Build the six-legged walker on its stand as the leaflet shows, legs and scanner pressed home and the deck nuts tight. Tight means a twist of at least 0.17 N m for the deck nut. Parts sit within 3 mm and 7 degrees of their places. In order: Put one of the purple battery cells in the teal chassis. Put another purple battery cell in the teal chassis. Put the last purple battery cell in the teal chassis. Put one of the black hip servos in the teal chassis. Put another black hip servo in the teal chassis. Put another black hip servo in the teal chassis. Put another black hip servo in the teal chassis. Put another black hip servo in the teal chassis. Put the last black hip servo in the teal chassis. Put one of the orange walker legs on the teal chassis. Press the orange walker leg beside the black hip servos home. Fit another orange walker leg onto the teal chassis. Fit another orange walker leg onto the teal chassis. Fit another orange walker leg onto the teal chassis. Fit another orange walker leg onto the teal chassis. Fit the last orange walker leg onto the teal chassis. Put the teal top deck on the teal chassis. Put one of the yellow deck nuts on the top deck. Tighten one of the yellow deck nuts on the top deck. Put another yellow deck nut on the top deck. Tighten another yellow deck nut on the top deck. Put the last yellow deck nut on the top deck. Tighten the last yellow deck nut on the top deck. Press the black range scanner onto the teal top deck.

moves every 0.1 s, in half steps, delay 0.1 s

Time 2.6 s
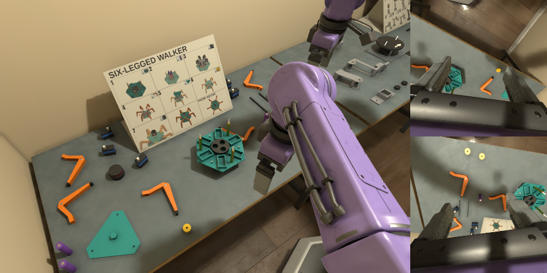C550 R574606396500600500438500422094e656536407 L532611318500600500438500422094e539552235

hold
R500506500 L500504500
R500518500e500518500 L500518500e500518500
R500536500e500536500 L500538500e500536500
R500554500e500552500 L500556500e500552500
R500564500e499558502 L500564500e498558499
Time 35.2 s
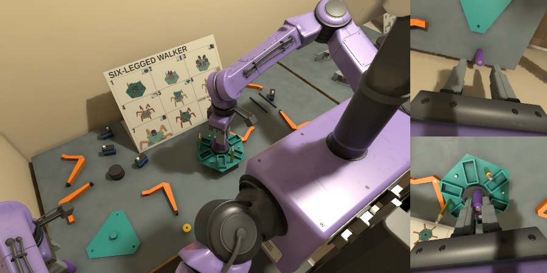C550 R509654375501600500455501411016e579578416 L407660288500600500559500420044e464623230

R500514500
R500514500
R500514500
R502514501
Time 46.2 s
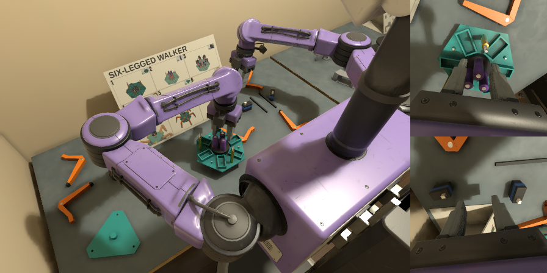C550 R529664457488599490562499422045e613607428 L510658384499600499589500455046e447596329

R543500407513526481500 L482410479500484500500
R534502427509518486500 L467410461500466500500
R521502459505512491500 L450436442500440500500e472450422
L441468433500420500500e468464410
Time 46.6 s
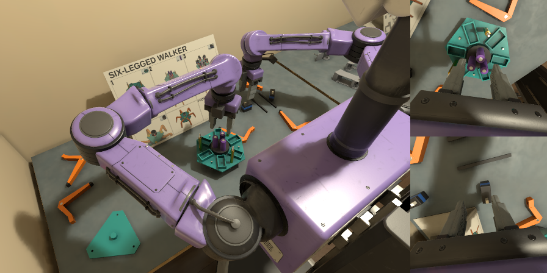C550 R537664441498600499549501413045e620603427 L507644381499600500593500462046e446587324

R502500494 L435498426500406500500e466482403
L435516426500402500500
L434526428498400499500
L431532431497400501500
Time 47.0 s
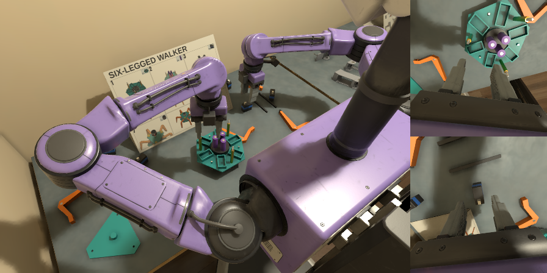C550 R538664439500600500547500412045e621602427 L497641369500600501599500512046e440582307

L426534438497400501500e481516402
L421536449499400502500e486526408
L415538464500400500500e491530418
L412538479500400500500e495526435
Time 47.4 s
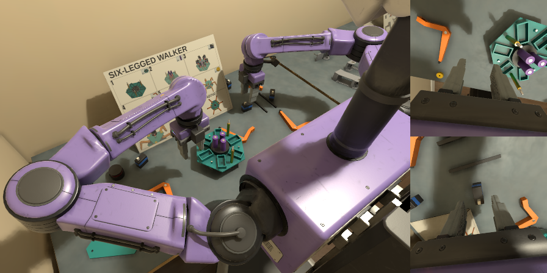C550 R538664439500600500547500412045e621602427 L484647358500600500575500566046e436585289

L410538498498400499500e496524456
L408538514497400501500
L409536529497400501500
L412534539499402502500
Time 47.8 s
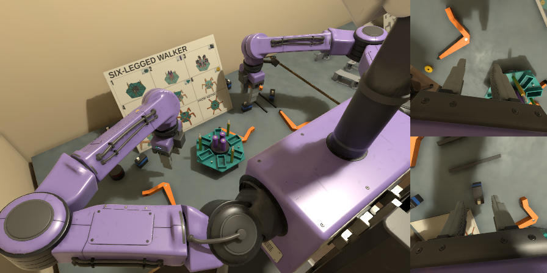C550 R538664439500600500547500412045e621602427 L469653356501600500524500597046e436589280

L416532545499402502500
L418532547501402503500e499498534
L419530550501402503500e498500535
L419530548501404503500e499500538
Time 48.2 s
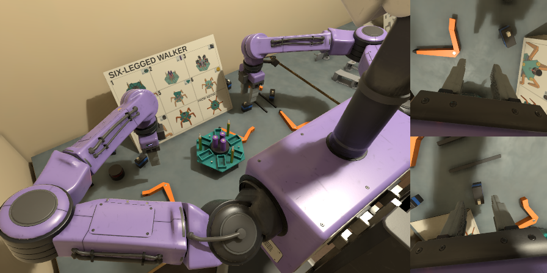C550 R538664439500600500547500412045e621602427 L454659364501600499465501594046e435588284

L430526543502416501500e501498539
L444522533500432500500e501498532
L467512522500458500500
hold
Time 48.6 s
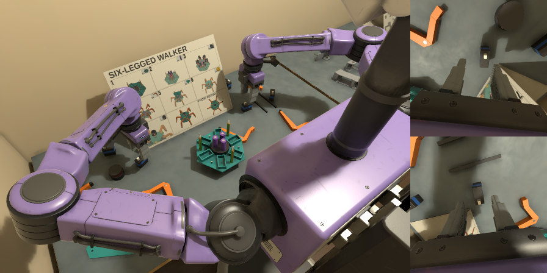C550 R538664439500600500547500412045e621602427 L441664371501600500423501564046e436588290

hold
L500500500
hold
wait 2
L501500498
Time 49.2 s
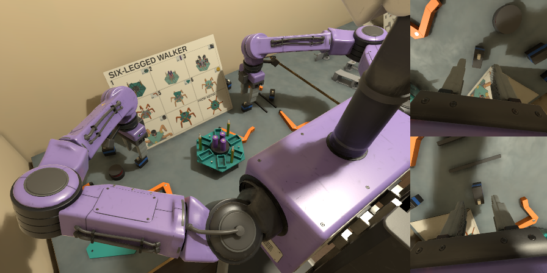C550 R538664439500600500547500412045e621602427 L439664373500600500418501557046e436588292

hold
hold
hold
R500530500
R499558502
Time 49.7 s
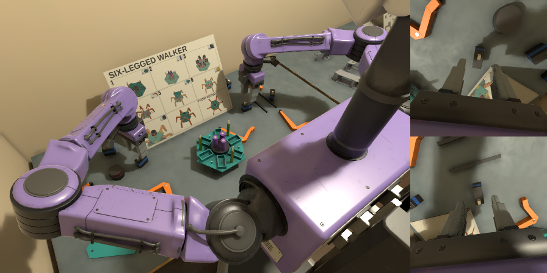C550 R538664439500600500547500412045e621602427 L440664373500600500418500557046e436588292

R500576500e493536502 Le500502500
R500566500e496534501
R500542500
R500518500
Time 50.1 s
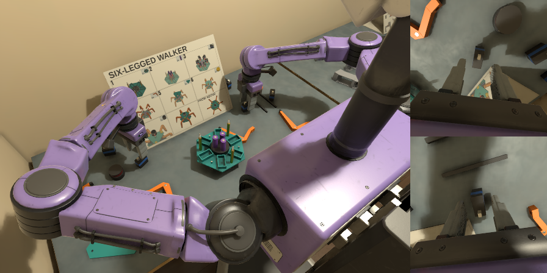C550 R538676439500600500547500412045e620607427 L440664373500600500418501557046e436588292

hold
R501500498500500500463
hold
hold
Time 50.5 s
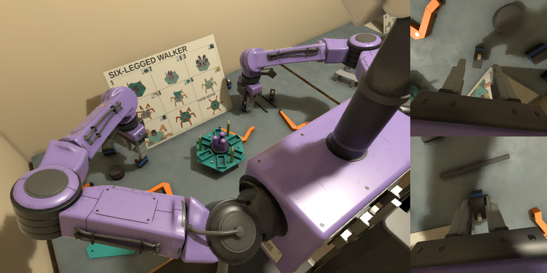C550 R538677439500600500547500412019e620608427 L440664373500600500418500557046e436589292

R502500501
hold
hold
R500500500
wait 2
R500466500
R500430500
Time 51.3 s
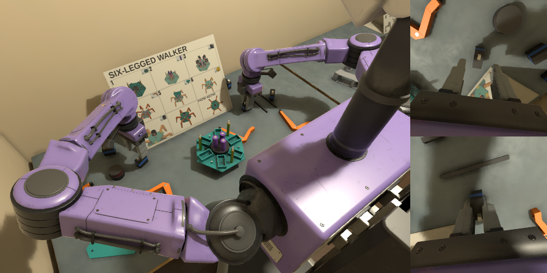C550 R538677439500600500547500412019e620608427 L440664373500600500418500557046e436589292

R498386499e503452499
R498364493500498500500e503444497
R493352478500488500500e495440496
R483356458501474498500e487440495
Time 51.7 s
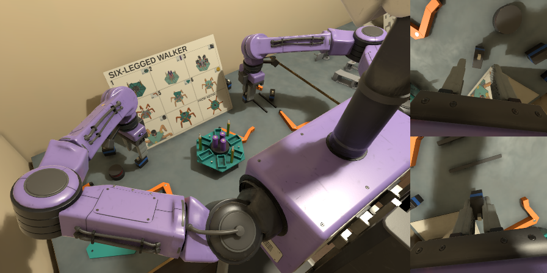C550 R538662439500600500547500412019e621601427 L440664373500600500418501557046e436588292

R470376424499458497500
R459404394499446497500
R450436370498438499500
R446462358500434500500e433474498
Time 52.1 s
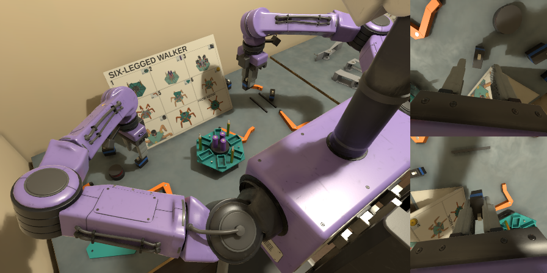C550 R533639428500600500565500424019e617591426 L440664373500600500418501557046e436588292

R444478351500434500500e418484497
R443484350500436500500e409486493
R443486350498436499500e401486486
R443490350498436499500e393490479
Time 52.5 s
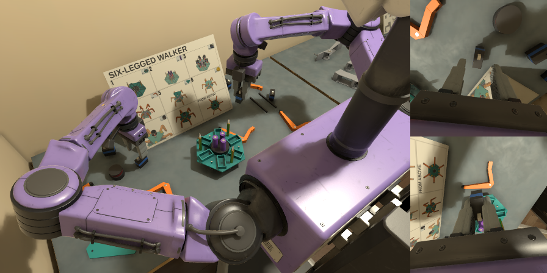C550 R524634403500600501589500454019e604587425 L440664373500600500418500557046e436588292

R443502350497436501500e389502473
R445522355497438501500e386514468
R452562377497452501500e396540470
R464596403499468502500e417562477
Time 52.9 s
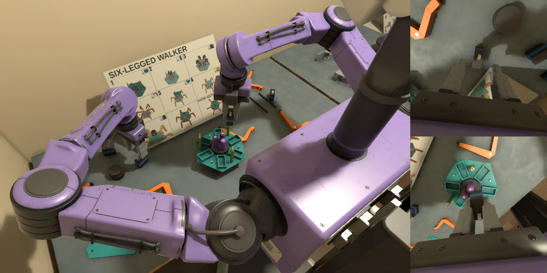C550 R514634378501600501600499491019e585586421 L440664372500600500418500557046e436588292

R479616440499484502500e446580490
R490614469
R496594488
R499568496
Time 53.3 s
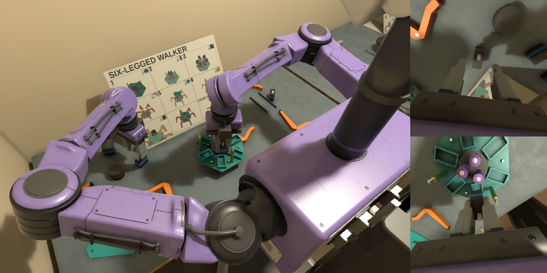C550 R509651365501600501600499505019e573597418 L439664372500600500418500557046e436588292

R500538500
hold
hold
hold
